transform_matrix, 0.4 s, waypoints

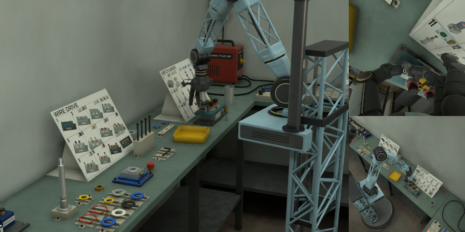R 576 -106 83, 4 -6 -100, 72 -70 7, 14, tips 0 -21 157, 30 94 176, 0 16 160, -30 95 176. Base. Camera -812 2098 809, 55 -78 -28, -82 -57 -1
matrix: 0.698 0.715 0.040 0.576 0.716 -0.695 -0.063 -0.106 -0.017 0.072 -0.997 0.083; gripper: 0.014; thumb: 0.000 -0.021 0.157; index: 0.030 0.094 0.176; middle: 0.000 0.016 0.160; ring: -0.030 0.095 0.176
base: 0.000 0.000 0.000

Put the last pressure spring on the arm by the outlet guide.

matrix: 0.698 0.715 0.040 0.576 0.716 -0.695 -0.063 -0.106 -0.017 0.072 -0.997 0.095; gripper: 0.019; thumb: 0.000 -0.023 0.157; index: 0.030 0.112 0.167; middle: 0.000 0.020 0.160; ring: -0.030 0.115 0.165
base: 0.000 0.000 0.001
